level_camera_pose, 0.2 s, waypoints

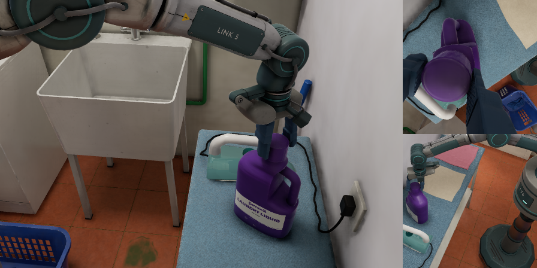R 147 539 577, 1 100 0, -88 0 -47, 58. Camera 808, 0 65 76, 100 0 0
R537635394501600500412500453058

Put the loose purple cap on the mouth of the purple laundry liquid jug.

R535638398497600501401497512048
